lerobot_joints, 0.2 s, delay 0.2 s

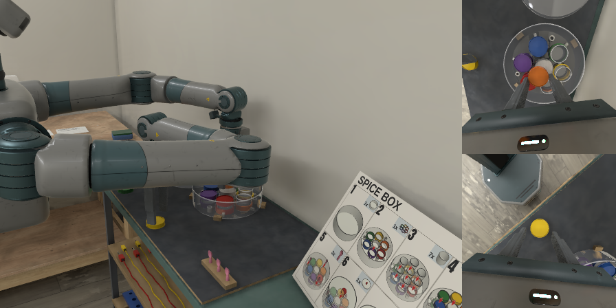R joints 86 20 -92 128 -95 90 -24, 417 -28 46, 0 0 -100, 74 67 0, 68. L joints 91 9 -89 77 -89 92 -6, 655 -27 94, -1 1 -100, 96 27 -1, 53. Torso joints 674. Base. Camera 5 -1057 646, 50 79 -35, 85 -53 2
{"right_j1.pos": 86.3, "right_j2.pos": 20.4, "right_j3.pos": -91.9, "right_j4.pos": 128.0, "right_j5.pos": -95.1, "right_j6.pos": 89.8, "right_j7.pos": -24.2, "right_grip.pos": 53, "left_j1.pos": 91.0, "left_j2.pos": 8.7, "left_j3.pos": -89.0, "left_j4.pos": 77.0, "left_j5.pos": -88.9, "left_j6.pos": 91.8, "left_j7.pos": -6.3, "left_grip.pos": 41, "t1.pos": 674.1, "forward.pos": 0.0, "left.pos": 0.0, "turn_left.pos": 0.0}

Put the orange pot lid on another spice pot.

{"right_j1.pos": 86.3, "right_j2.pos": 20.4, "right_j3.pos": -91.8, "right_j4.pos": 128.0, "right_j5.pos": -95.0, "right_j6.pos": 89.8, "right_j7.pos": -24.2, "right_grip.pos": 53, "left_j1.pos": 90.0, "left_j2.pos": 0.0, "left_j3.pos": -89.8, "left_j4.pos": 61.9, "left_j5.pos": -90.6, "left_j6.pos": 90.1, "left_j7.pos": -6.5, "left_grip.pos": 33, "t1.pos": 674.1, "forward.pos": 0.0, "left.pos": 0.0, "turn_left.pos": 0.0}
